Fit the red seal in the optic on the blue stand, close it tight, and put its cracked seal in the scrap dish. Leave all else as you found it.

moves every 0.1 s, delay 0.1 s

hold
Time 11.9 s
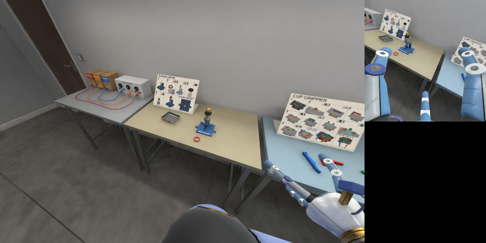C539 R580588295503524597596527491142t500418647i571541647m429541647e504543247

hold
Re502498508
hold
hold
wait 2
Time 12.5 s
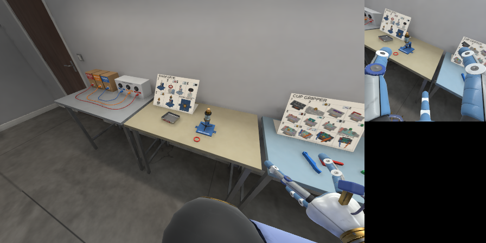C539 R580588295503524597596527491142t500418647i571541647m429541647e504543249

B503504496
B510511488
B518520478
B526528470
B532535462
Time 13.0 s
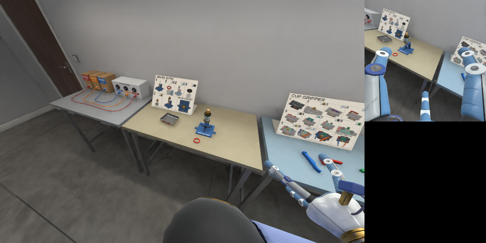C539 R580588295502524597596527491142t500418647i571541647m429541647e502543251

B538540456
B542544451
B545547448
B546549446
B546548447
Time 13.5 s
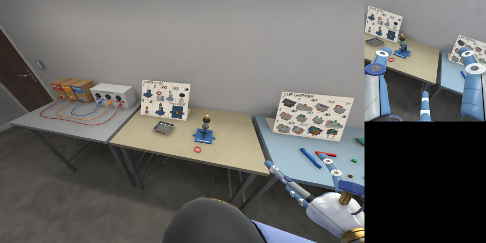C539 R580588295503524597596527491142t500418647i571541647m429541647e502543251

B544546449
B540542454
B535537459
B528531467
B521523475
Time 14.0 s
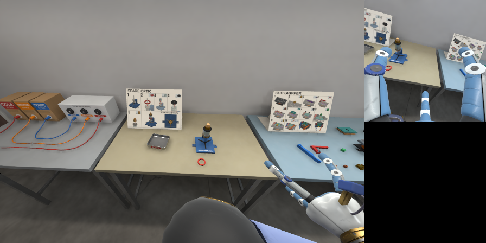C539 R580588295503524597596527491142t500418647i571541647m429541647e503543250

B513514485
B505506493
hold
hold
hold
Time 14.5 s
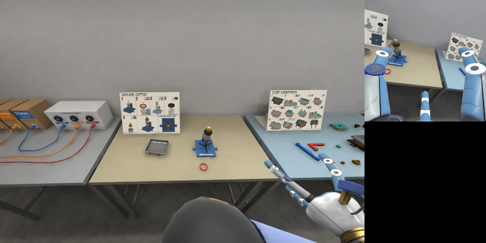C539 R580588295503524597596527491142t500418647i571541647m429541647e504543249

hold
hold
hold
R500501502500499501500
R500504505500497502500
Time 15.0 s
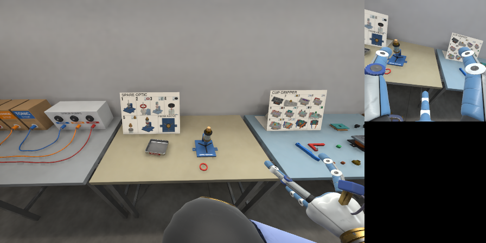C539 R580588295502524597596527491142t500418647i571541647m429541647e505543248

R500507510499495503500
R497511515496492505500e516495495
R491513517493488508500e517496492
R483514516488485512500e515497492
R475515514481482514500e513498492
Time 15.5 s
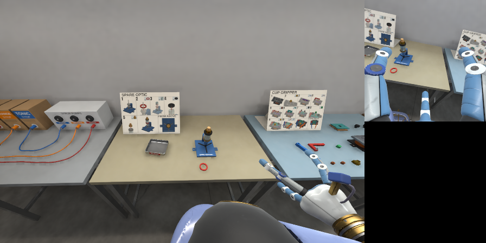C539 R577593302485530594593537503142t500418647i571541647m429541647e513541246

R471516511476481513500e513497491
R471517507472481512500e515498491
R473516504468482509500e517498492
R477515501464483504500e519498493
R482512499462485498500e520498495
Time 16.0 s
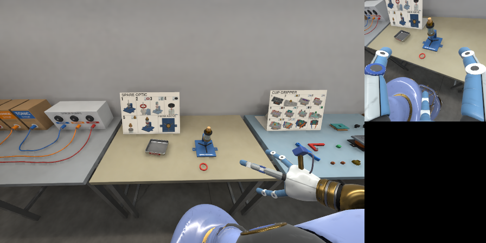C539 R561603305449564558581558507142t500418647i571541647m429541647e521540242

R488509500462488492500e520498498
R495504505464492486500e520498501
R502500517471503482500e519497504
R506498532481517482500e517497507
R505498544490526485500e514497511
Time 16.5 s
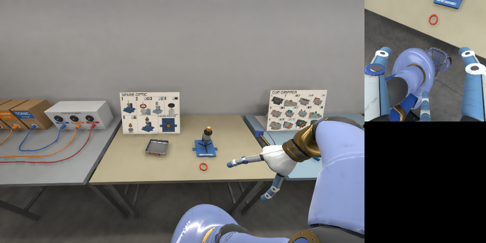C539 R558607308463593504591537482142t500418647i571541647m429541647e531538243

R502497549496529487500e512498512
R496495551501529488500e510499512
R491493551504528490500e507499511
R486491551507527493500e506499512
R481490549509526496500e504499512
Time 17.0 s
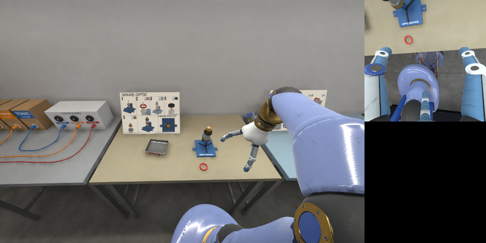C539 R557605334488599512576516437142t500418647i571541647m429541647e536537252

R477489545510524498500e502500511
R475489541510522500500e501500510
R474489537510519501500e500500509
R475489533510517503500e500500508
R475490528510514504500
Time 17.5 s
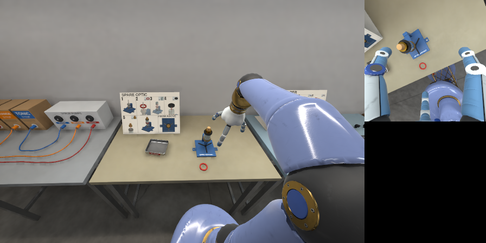C539 R544599357499596529547526416142t500418647i571541647m429541647e536537258

R478492522508511504500
R482493516507509504500
R487495512505506503500
R492497507503504502500
hold
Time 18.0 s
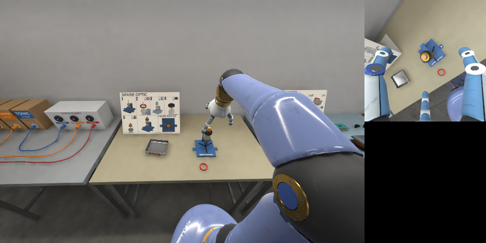C539 R534595367500592540530538413142t500418647i571541647m429541647e535537261

hold
R500499500
hold
R500500500t500501500i499500500m501500500
R500504503497500500500t500507500i494497500m506497500
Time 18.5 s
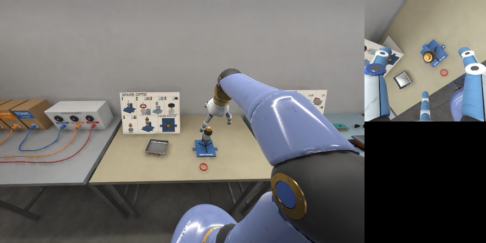C539 R534595367499591541529539413142t500418647i571541647m429541647e535537260

R500509508493501501500t500512500i490494500m510494500
R499513513488503501500t500511500i490494500m510494500
R499515513486504501500t500509500i491495500m509494500
R498516512484504501500t500506500i491495500m509495500
R499517510484504501500t500505500i491495500m509495500
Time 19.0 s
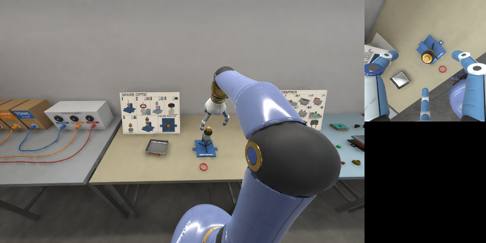C539 R533601372500598521524520405115t500434647i557533647m444532647e532540278

R499518508485504501500t500505500i491494500m509495500
R500518506487504501500t500506500i491494500m509495500
R501519503491504500500t500508500i490494500m510494500
R501519501495504500500t500508500i490495500m510494500
R501517500t500508500i490495500m510494500
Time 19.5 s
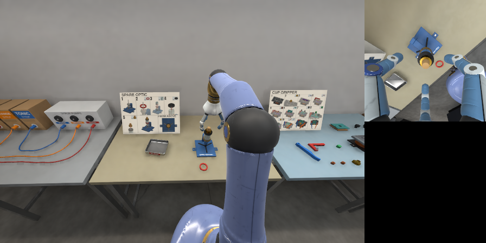C539 R533611374500600500517501401087t500444647i542524647m458525647e530545293

R500515500t500508500i490494500m510494500
R500514500t500508500i491495500m505497500
R499512500t500509500i495497500m505497500
R500508501t500512500i497498500m504498500
R500503500t500502499i497498499m504498499
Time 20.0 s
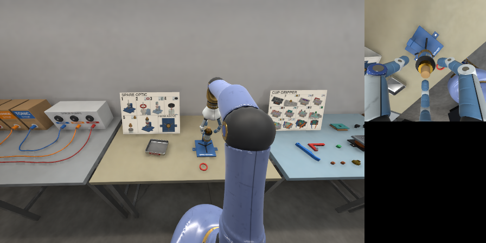C539 R533618374500600500516500401062t500457647i532519647m467519647e530546294

Rt500512497i483490494m517490494
Rt500504500i499500500m501500500
Rt500507499i494497498m506496498
Rt500499501i502501502m498501502
R500500500t500504500i498499501m502499501
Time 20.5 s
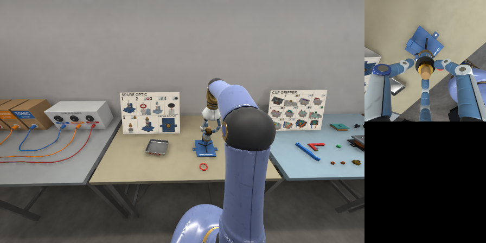C539 R533618374500600500516500401044t500466646i524514645m476514645e530545294

Rt500503501i499499502
Rt500504501i497498501m503498501
Rt500504500i496498500m503498500
Rt500505500i495497500m504498500
Rt500505500i495497500m504498500
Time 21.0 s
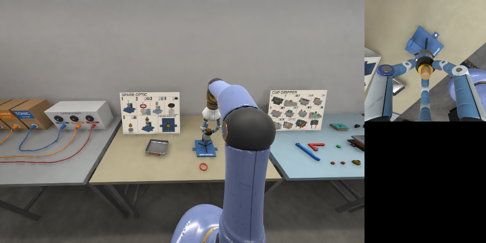C539 R533619374500600500516500401036t500471647i521512647m478512646e530545294

Rt500505500i498499500m504498500
Rt500505500i500500499m504498500
Rt500505500m500499500
Rt500505500m499500500
Rt500505500m499500500
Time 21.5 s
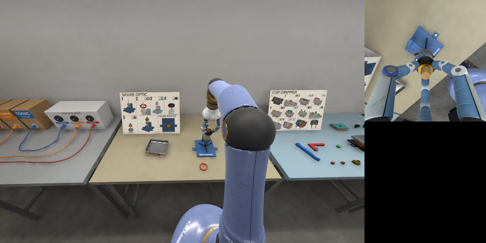C539 R533618374500600500516500401030t500479647i521512647m480512647e530545294

Rt500504498i494496498m507496497
Rt500509495i487492494m514492493
Rt500513493i481489490m519489490
Ri482490491
R500499500500494500500m517490491
R501500500500486500500
R501500501500480500500
R500500501500478500500
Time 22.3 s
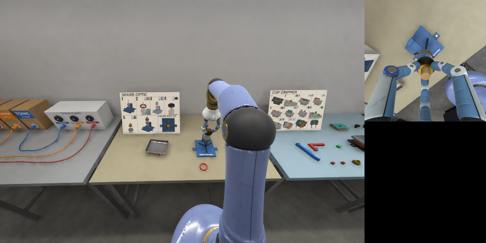C539 R533619375500600500529500404026t500480646i517512646m481508646e531545294

R500500501500478500500i486488492m520494491
R501500500500478500500i488485492m521496491
R501500500500478500500
R501500500500478500500i491482492m523499491
R501500500500478500500i491479492m522502492
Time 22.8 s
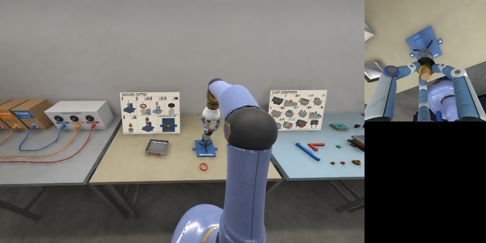C539 R533619375500600500564500424025t500480646i514516645m480504646e532546294

R501500501500478500500i492478492m522504492
R502500501500478500500i493476491m522506492
R502500501500478500500
R502500501500478500500i493476491m522507492
R501500502501478500500
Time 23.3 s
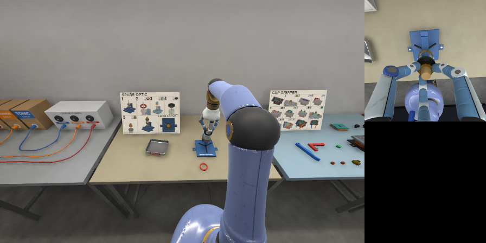C539 R533619374500600499589500454025t500480646i518514646m483507646e533545294

R502500503501484500500
Rm516499493
hold
R501500504500500500500m514497493
hold
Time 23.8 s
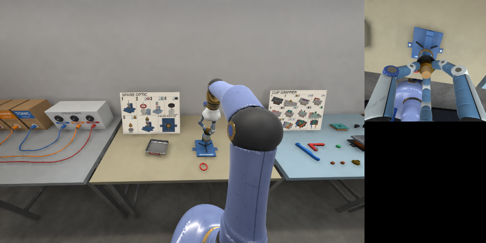C539 R533619374500600500596500471026t500479646i521511646m486512645e533545294

Rt500514494i485481490m515496493
R501500504501489500500
R502500504501474500500
R501500504500460500500
R500500504500450500500i484481489m514496493
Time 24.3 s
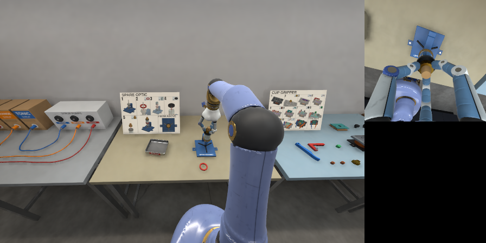C539 R533619374500600500600500497026t500479646i521511646m486511645e534545294

R500500504500444500500
R499501503501443500500
R498501503500443501500
R497500503500443501500t500515493m513496494
R497500503500442500500
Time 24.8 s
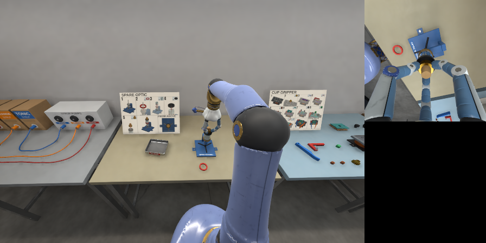C539 R533619374500600499556500583026t500479646i521511646m486510645e537545294

R496500502500442500500
R496501501500443500500
R496501500500443500500t501515493m512496495
R496500500500443500500
R496501499499442500500
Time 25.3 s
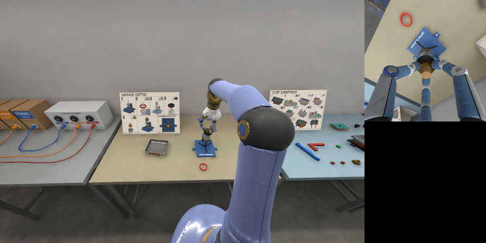C539 R533619375501600501456500590026t500479646i521511646m486510645e539546294

R496501499499442500500
R497501498499443500500
R498501497499443500500t501515493i483482489m511496495
R499500497500443500500
R499501497500443500500
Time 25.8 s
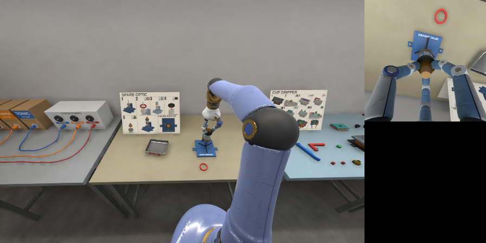C539 R533619375501600501400501506025t500479646i521511646m486510645e543546294

R500501497499443500500
R501501497499443500500t501515493m510496496
R502501498499443500500
R503500498500443500500
R503500498500443500500
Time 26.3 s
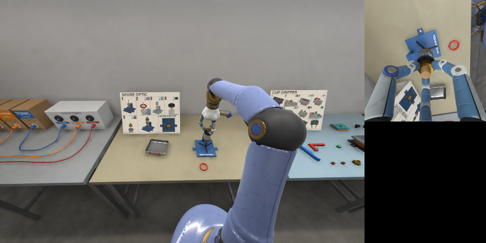C539 R533618375500600500445500416026t500479646i521511646m485510646e547547295

R503500499500450500500
R503500499500459500500e511503501
R503500500500474500500
hold
Rt501515493m509496496
